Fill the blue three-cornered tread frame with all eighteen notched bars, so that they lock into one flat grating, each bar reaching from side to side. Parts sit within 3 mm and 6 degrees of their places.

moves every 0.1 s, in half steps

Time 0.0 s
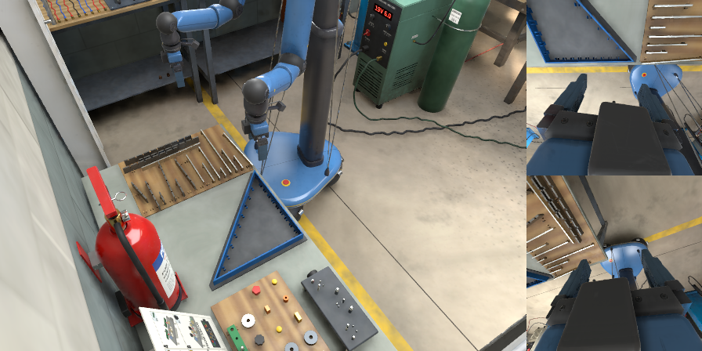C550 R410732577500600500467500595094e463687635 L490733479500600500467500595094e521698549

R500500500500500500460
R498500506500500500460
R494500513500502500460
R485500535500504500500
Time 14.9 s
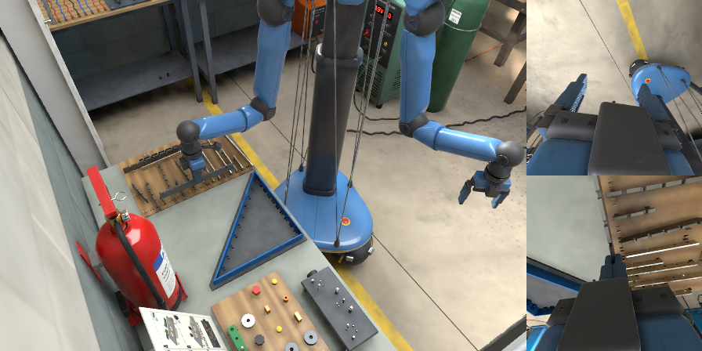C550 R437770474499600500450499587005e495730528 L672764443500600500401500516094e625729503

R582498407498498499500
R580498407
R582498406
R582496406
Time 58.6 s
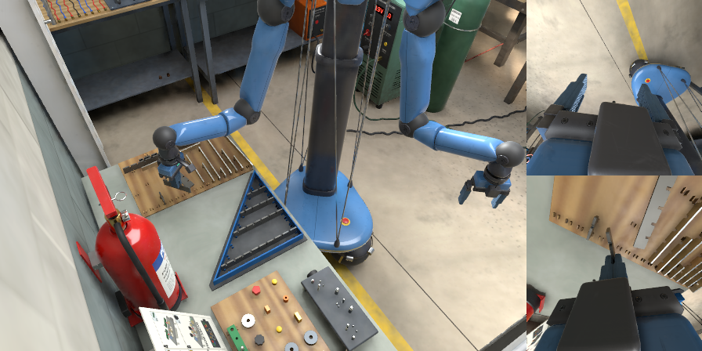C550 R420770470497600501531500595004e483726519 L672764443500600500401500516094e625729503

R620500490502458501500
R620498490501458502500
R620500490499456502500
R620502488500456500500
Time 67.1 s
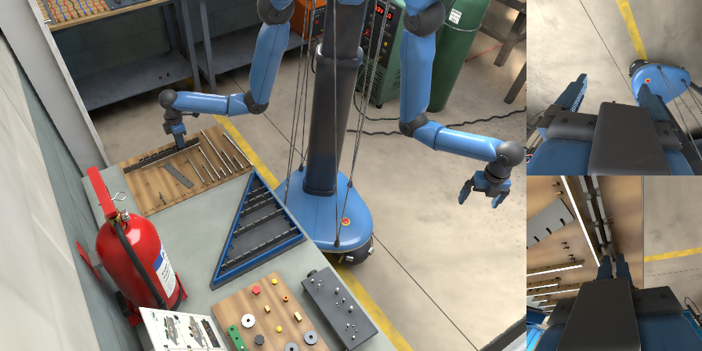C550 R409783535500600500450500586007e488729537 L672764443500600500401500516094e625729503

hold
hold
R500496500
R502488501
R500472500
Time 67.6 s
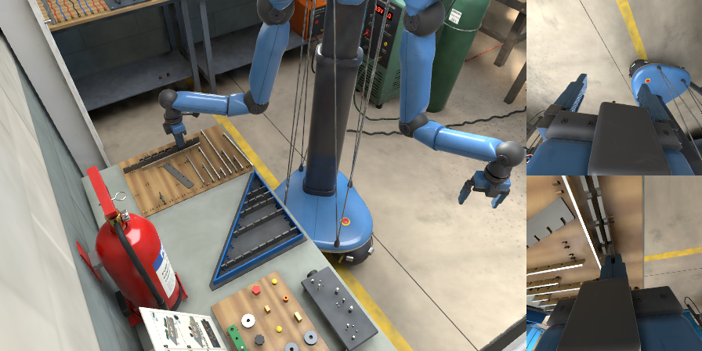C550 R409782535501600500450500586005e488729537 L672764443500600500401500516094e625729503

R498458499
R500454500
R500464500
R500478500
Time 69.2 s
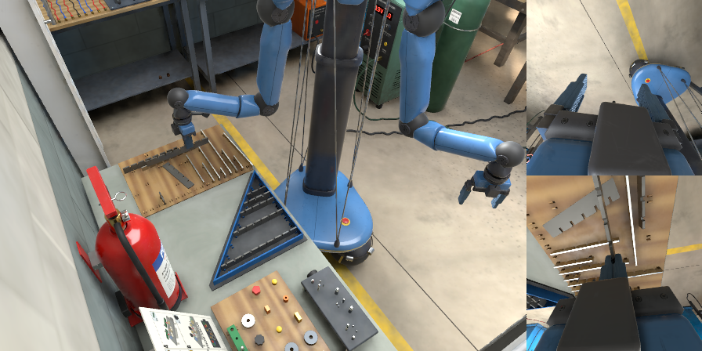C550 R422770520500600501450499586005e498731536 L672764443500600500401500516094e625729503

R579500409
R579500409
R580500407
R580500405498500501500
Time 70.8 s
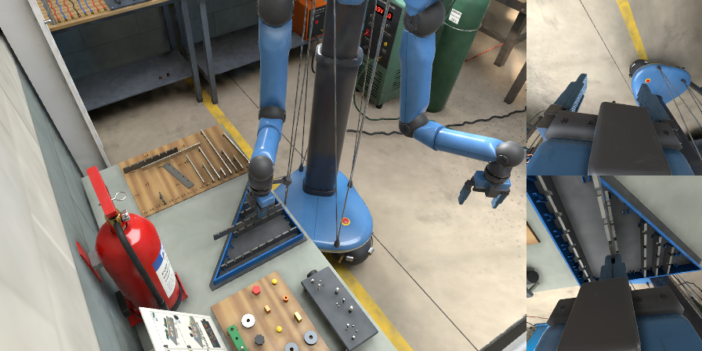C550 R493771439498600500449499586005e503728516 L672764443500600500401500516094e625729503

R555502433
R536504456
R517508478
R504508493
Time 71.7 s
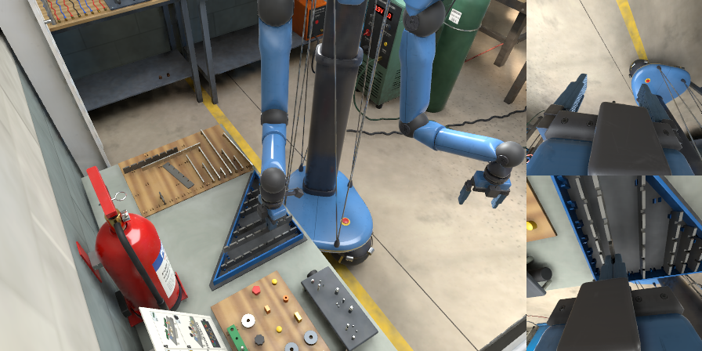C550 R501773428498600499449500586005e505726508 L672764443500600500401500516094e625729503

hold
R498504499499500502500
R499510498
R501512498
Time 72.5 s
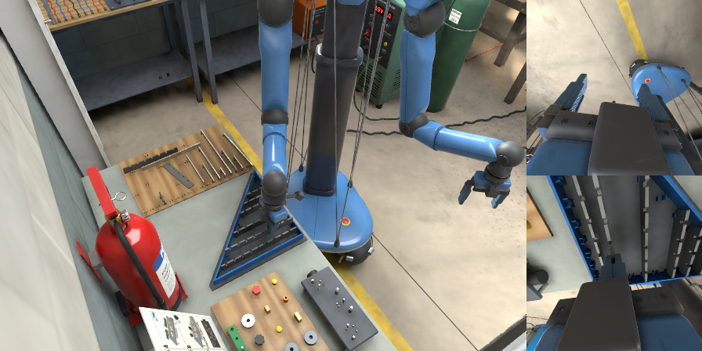C550 R502777428497600498449500586005e505726509 L672764443500600500401500516094e625729503

R501504502501500498500
R498508499
R498514501502500499500
R498514501
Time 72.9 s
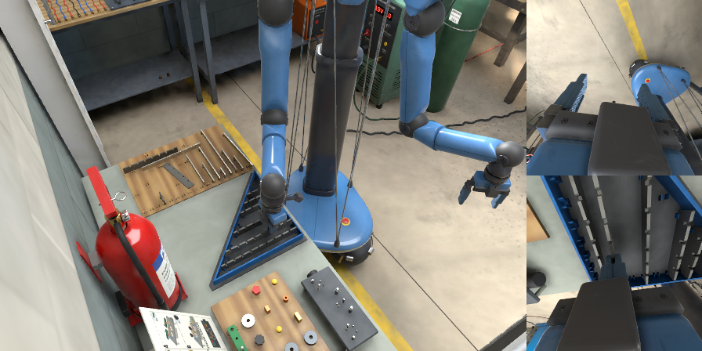C550 R502780428499600500449499586005e505726508 L672764443500600500401500516094e625729503

R498514499500500500500
R498514499
R498512499
R500510500
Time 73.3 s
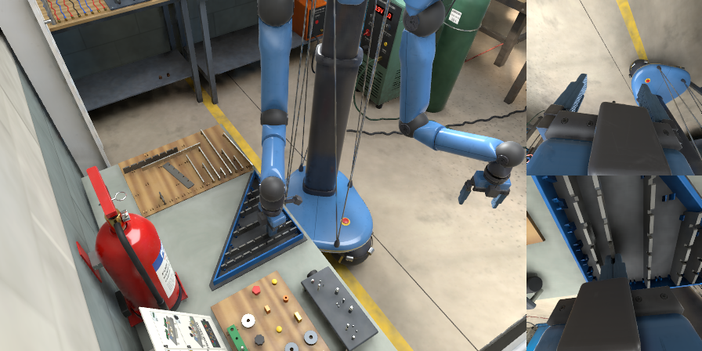C550 R501783428499600500449500586005e505726508 L672764443500600500401500516094e625729503

R500504500
R500502500
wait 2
R500504500500500500515
R500504500500500500508
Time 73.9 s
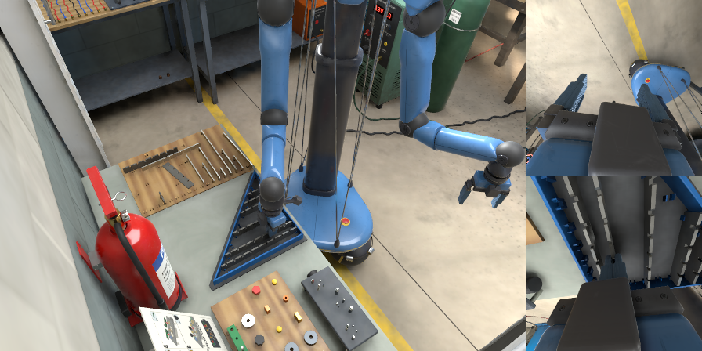C550 R501783428499600500449500586005e505726508 L672764443500600500401500516094e625729503

hold
hold
hold
hold
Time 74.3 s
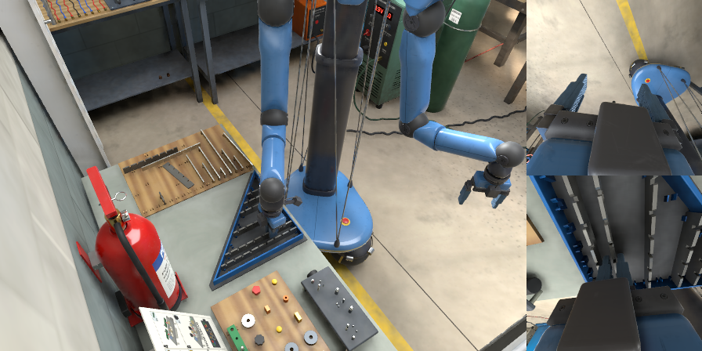C550 R501784428500600500449500586013e505726508 L672764443500600500401500516094e625729503

hold
hold
hold
hold
R500492500
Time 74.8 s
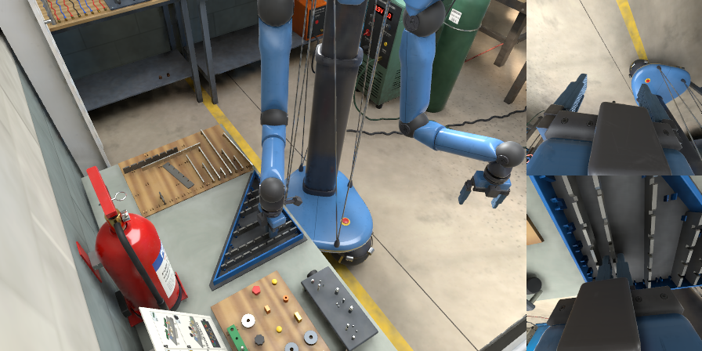C550 R501784428499600500449500586013e505726508 L672764443500600500401500516094e625729503

R499480502
R494464505
R486452512
R464460529
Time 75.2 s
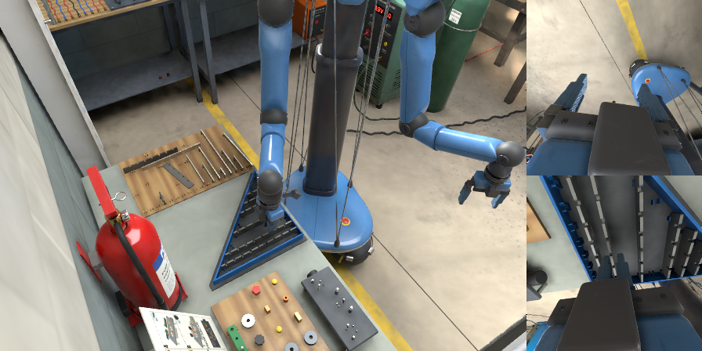C550 R500776429499600500449500586013e504726509 L672764443500600500401500516094e625729503

R438476546
R413492560
R400500570
R396502576
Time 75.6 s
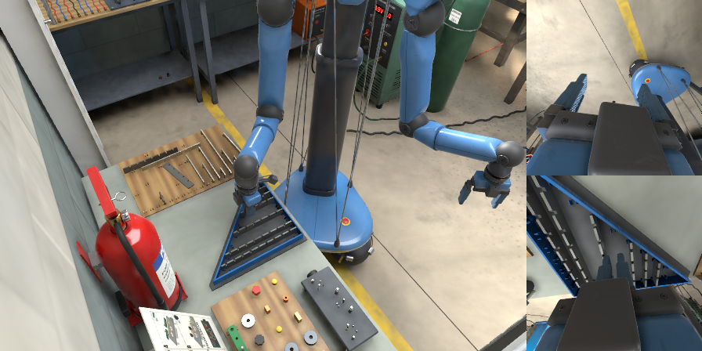C550 R480774444500600500449500586013e501729519 L672764443500600500401500516094e625729503

R398502576
R398502576
R398498578
R396498577
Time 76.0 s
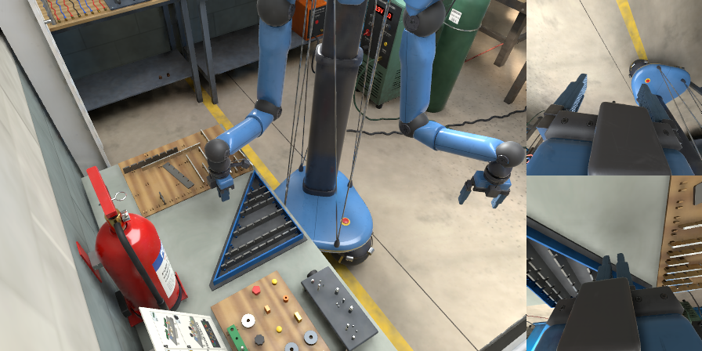C550 R457773461500600500449500586013e499730527 L672764443500600500401500516094e625729503

R394500575
R396500576
R397500574
R397500574
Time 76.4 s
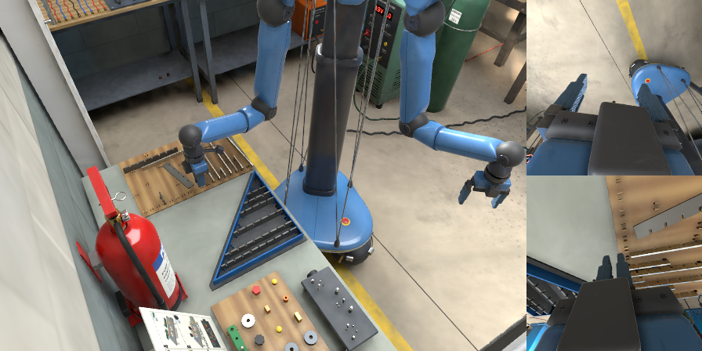C550 R434773477500600500449500586013e495730528 L672764443500600500401500516094e625729503

R394500575
R396500576
R394498575
R392498576
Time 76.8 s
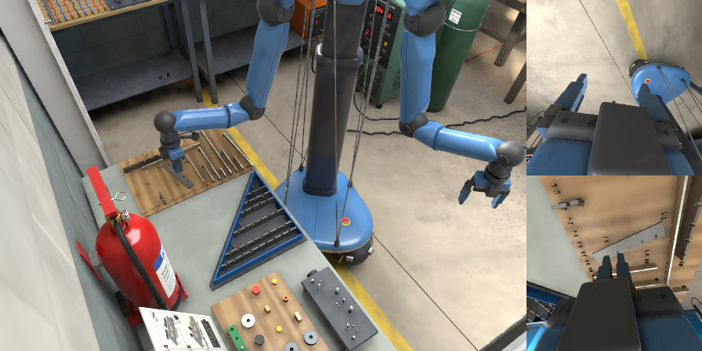C550 R412773494500600500449500586013e485728527 L672764443500600500401500516094e625729503

R394500577
R394500575502498501500
R397500572
R413502562
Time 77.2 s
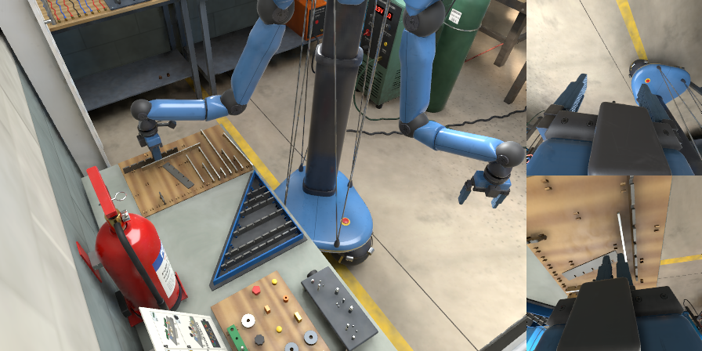C550 R389774510501600500448500586013e469723528 L672764443500600500401500516094e625729503

R432504547
R458510527
R483514509
R496514501
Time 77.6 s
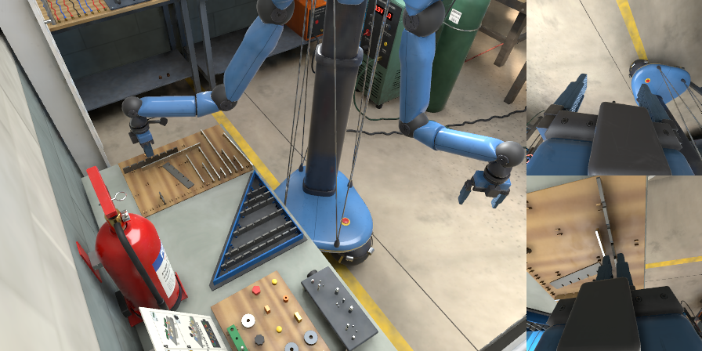C550 R382776515500600500448500586013e461719530 L672764443500600500401500516094e625729503

R498508499
hold
hold
hold
R500504500
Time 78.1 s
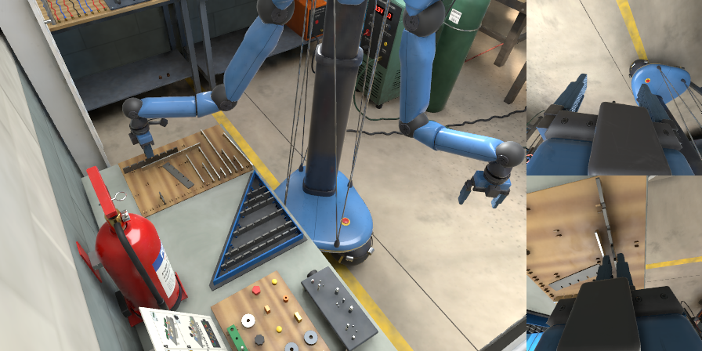C550 R382777515500600500448500586013e461719530 L672764443500600500401500516094e625729503

R499512498500502500500
R499522498
R500528500
R502522501
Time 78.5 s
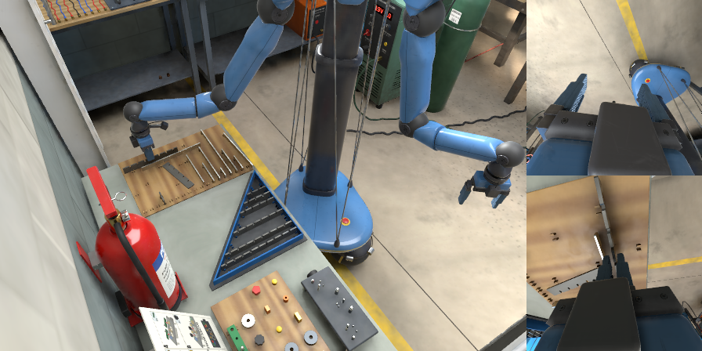C550 R382782515500600501449500586013e460718529 L672764443500600500401500516094e625729503

R500512500
hold
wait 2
R500500500500500500487
hold
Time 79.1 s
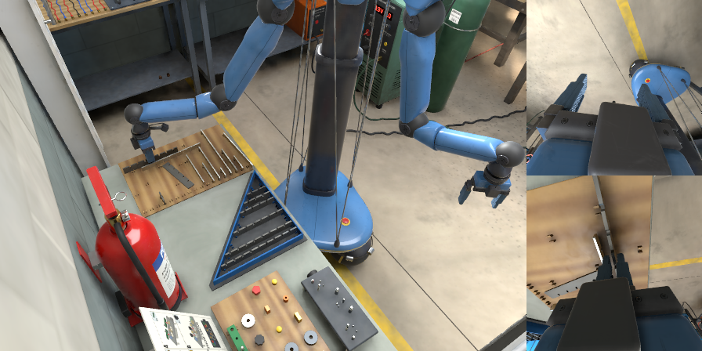C550 R382783515500600501449500586013e460718529 L672764443500600500401500516094e625729503

hold
hold
hold
hold
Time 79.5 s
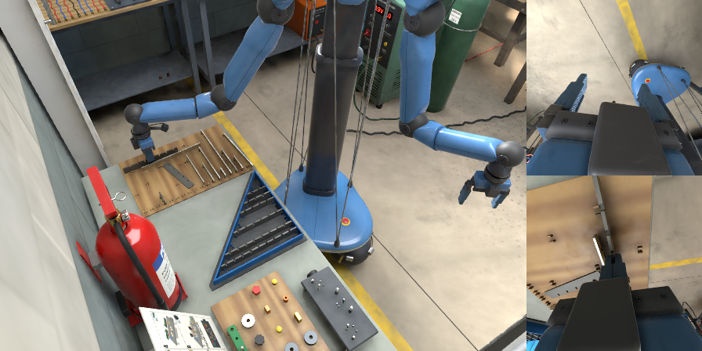C550 R382783515500600501449500586005e460718529 L672764443500600500401500516094e625729503

R500494500
R500486500
R500472500
R502460501
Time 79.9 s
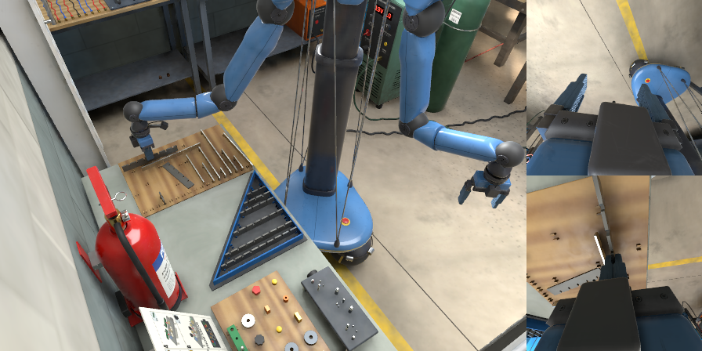C550 R382779515500600501449499586005e460719529 L672764443500600500401500516094e625729503

R500456500
R499464502
R499478502
hold
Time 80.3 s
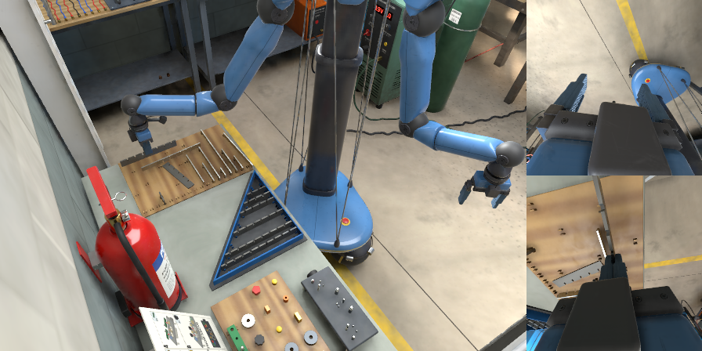C550 R382773515500600501449500586005e460719529 L672764443500600500401500516094e625729503

R500496500
hold
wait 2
R506494495500494500500
R514490489500488500500
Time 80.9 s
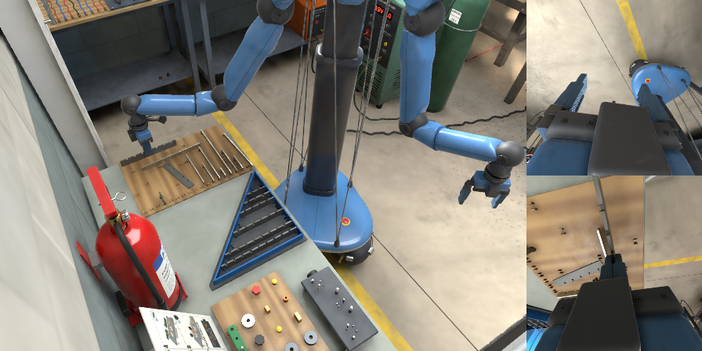C550 R382773515500600501449500586005e461719529 L672764443500600500401500516094e625729503

R535486473500472500500
R559484455501452498500
R578488440501436498500
R589492431500426500500
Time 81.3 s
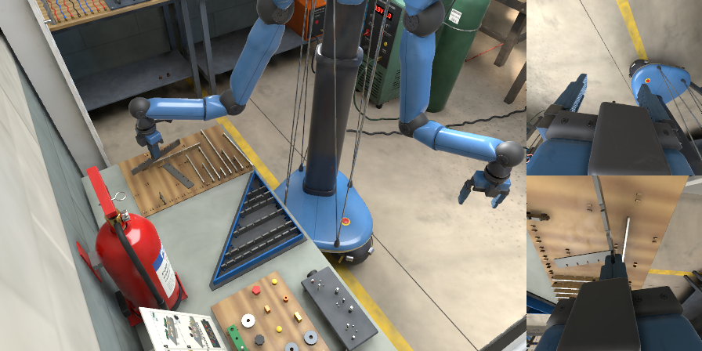C550 R394770506500600501422500563005e470723527 L672764443500600500401500516094e625729503

R595498426500422500500
R594500428501422498500
R596500428501422498500
R596500428501420498500
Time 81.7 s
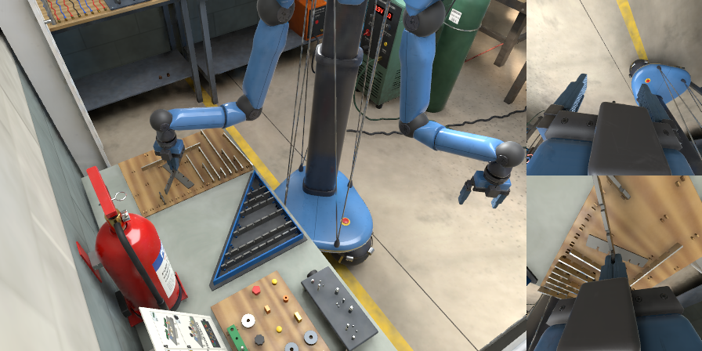C550 R415770489500600501400499508005e484728526 L672764443500600500401500516094e625729503

R597500427501420498500
R598498425500422500500
R595498426500422500500
R593500425500422500500
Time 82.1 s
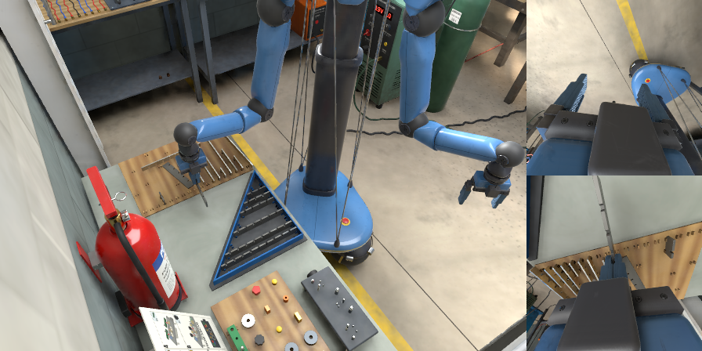C550 R436770473498600502414500449005e493729526 L672764443500600500401500516094e625729503

R596500424500422500500
R596498424500422500500
R596498424501420498500
R596498424501420498500
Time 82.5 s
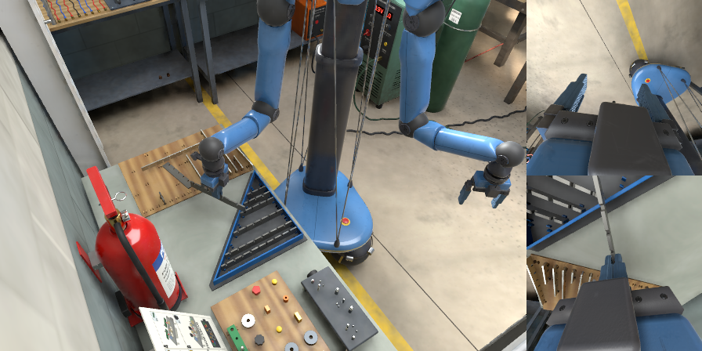C550 R457770457497600502458500409005e497730523 L672764443500600500401500516094e625729503

R596498422498422499500
R596498424498422499500
R593498425498422499500
R588500428498426499500
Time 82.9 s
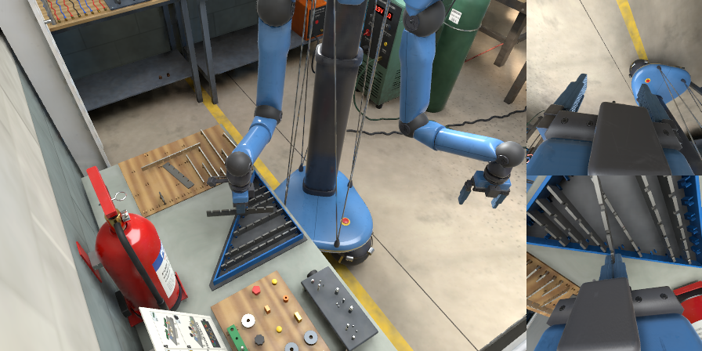C550 R478770440496600500517500402005e500728516 L672764443500600500401500516094e625729503

R572502440500440500500
R552504457500456500500
R530506476498476499500
R512508489498490499500
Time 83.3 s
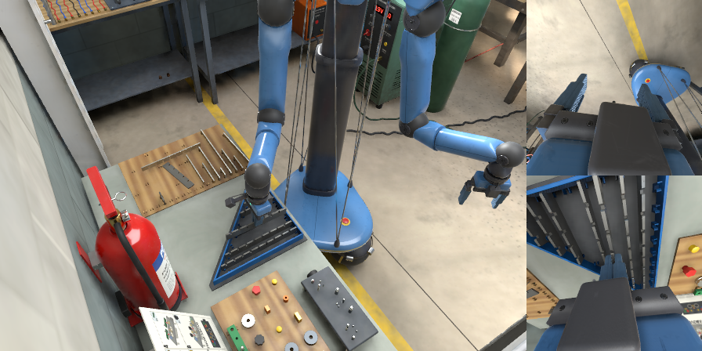C550 R490772431496600498550500413005e502727510 L672764443500600500401500516094e625729503

R502506499
R500502500
hold
R500500500
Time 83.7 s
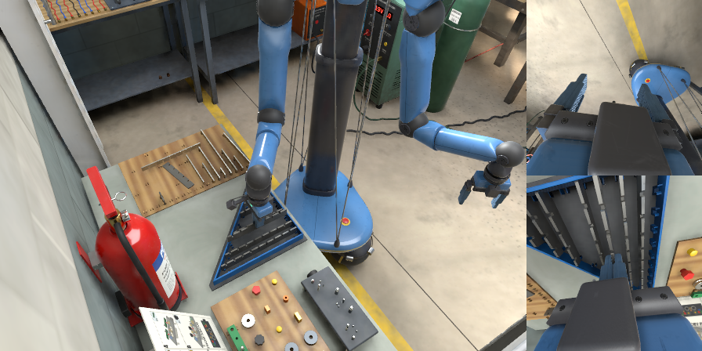C550 R490773430497600498551500414005e502727510 L672764443500600500401500516094e625729503

hold
hold
R499504502
R501510502501502498500
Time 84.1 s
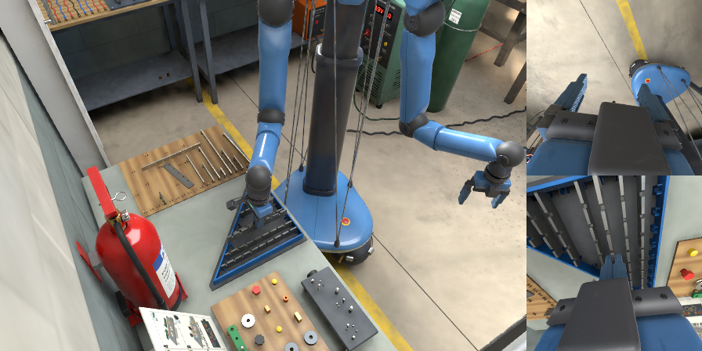C550 R490774430497600498551500414005e502727510 L672764443500600500401500516094e625729503

R501512502
R502510501500500500500
R506506502
R507502504
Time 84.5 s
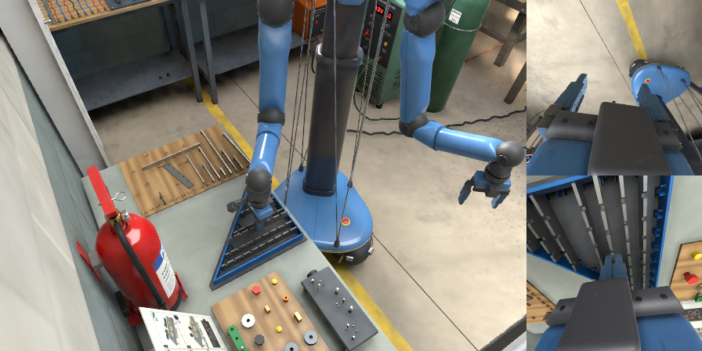C550 R491776431497600498551500414005e502727510 L672764443500600500401500516094e625729503

R505502504501500498500
R501504502501500496500
R499510502503500497500
R498516501503500497500
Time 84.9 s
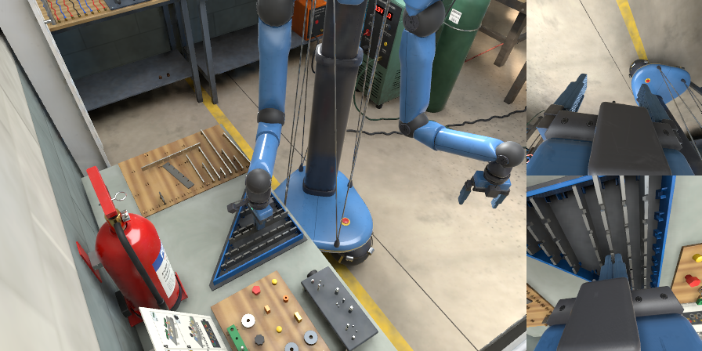C550 R491778431499600500551500414005e502727510 L672764443500600500401500516094e625729503

R498516499
R498514499
R498514499
R499514502
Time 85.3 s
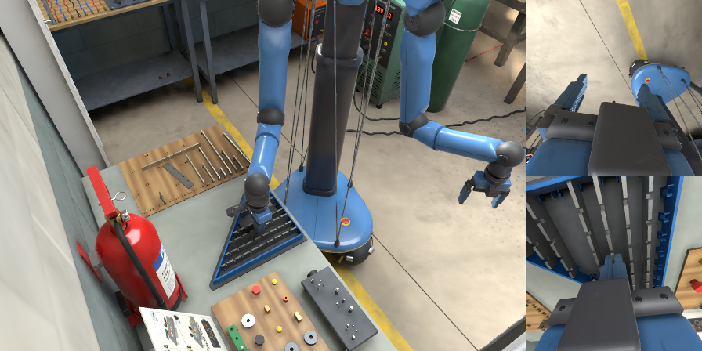C550 R491782431500600500551500414005e502727510 L672764443500600500401500516094e625729503

R500508500
R500504500
hold
hold
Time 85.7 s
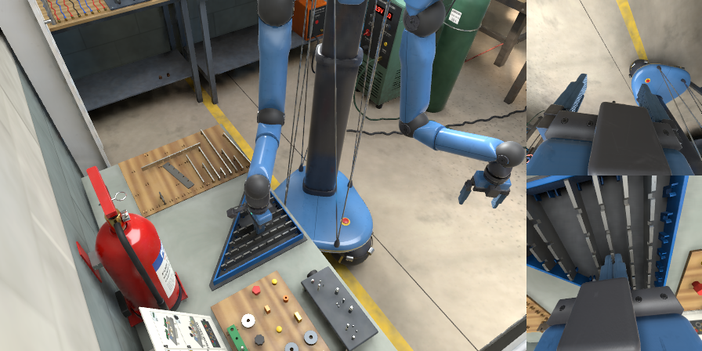C550 R491783431500600500551500414005e502727510 L672764443500600500401500516094e625729503

R500504500500500500514
R500504500500500500508
hold
hold
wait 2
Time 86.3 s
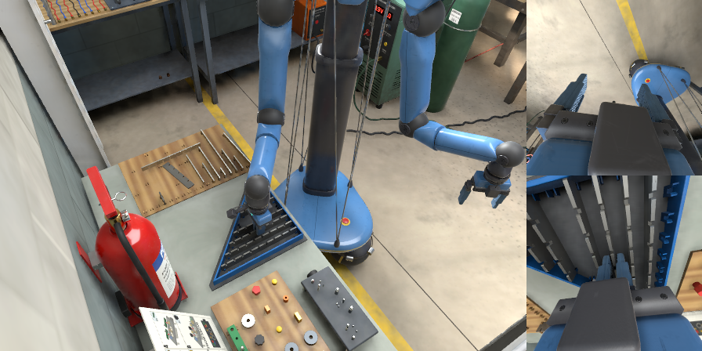C550 R491784431500600500551500414013e502727510 L672764443500600500401500516094e625729503

hold
hold
R499492502
R499482502
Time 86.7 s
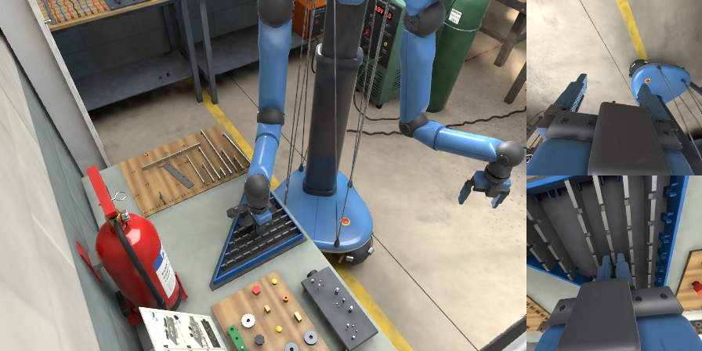C550 R491783431500600500551500414013e502727510 L672764443500600500401500516094e625729503

R497468503501502498500
R488456505500506500500
R465460513500518500500
R441472522500530500500
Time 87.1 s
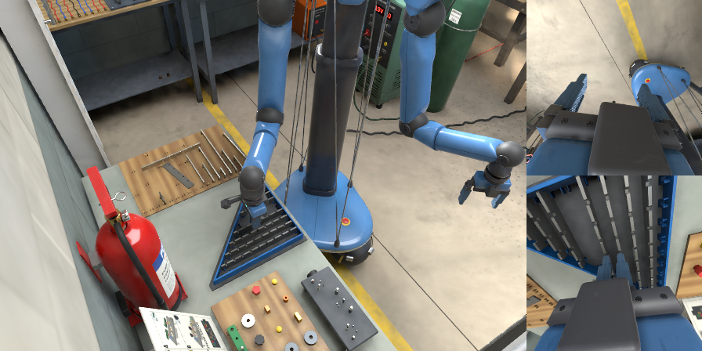C550 R485775433500600500542500409013e501727511 L672764443500600500401500516094e625729503

R415486533500542500500
R396496540500552500500
R389500542502556501500
R389500544502556501500
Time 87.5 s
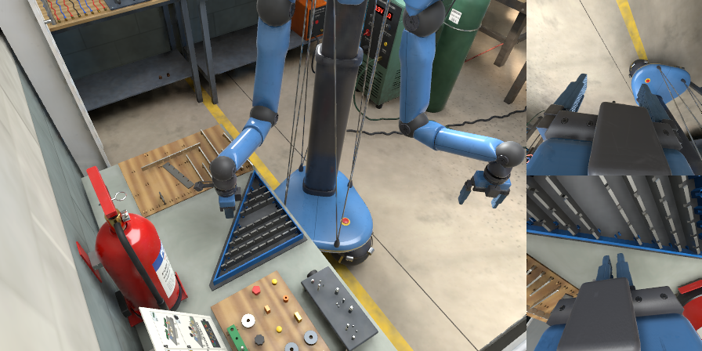C550 R463773442500600500504500400013e496727514 L672764443500600500401500516094e625729503

R389500544500556500500
R389500544499556502500
R387500542501556502500
R387500542502558501500
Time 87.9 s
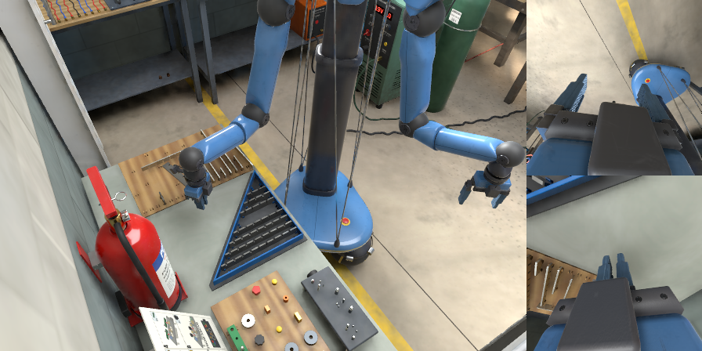C550 R438774451501600500462500408013e488726514 L672764443500600500401500516094e625729503

R387502542502558501500
R385500543501556502500
R387498542501554502500
R394500540499552502500
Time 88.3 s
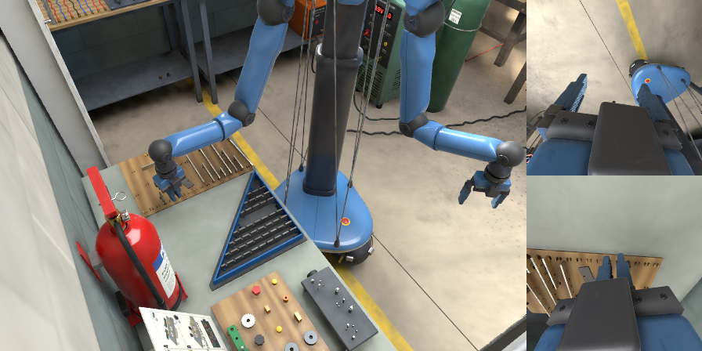C550 R417774460500600500430500428013e476722512 L672764443500600500401500516094e625729503

R415502533499544502500
R438506525499532502500
R465510513502518501500
R488514505
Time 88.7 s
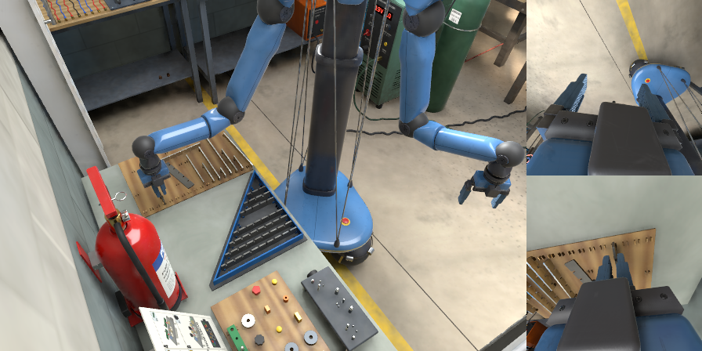C550 R402776465501600500414501449013e467718511 L672764443500600500401500516094e625729503

R498512501
R500508500499500502500
hold
hold
